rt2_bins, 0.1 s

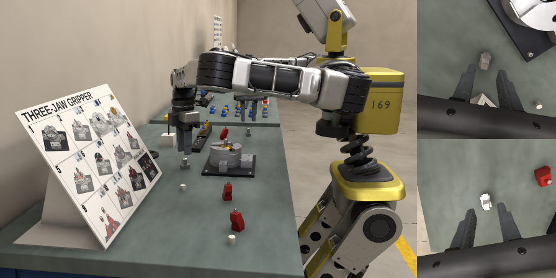R 288 -383 935, 0 0 -100, 95 32 0, 32. L 465 30 924, 0 1 -100, -63 78 1, 32. Base. Camera 242 1135 1257, 13 -96 -26, -99 -13 0

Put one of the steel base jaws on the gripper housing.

0 128 128 126 127 128 126 180 128 128 128 128 128 128 181 128 128 128
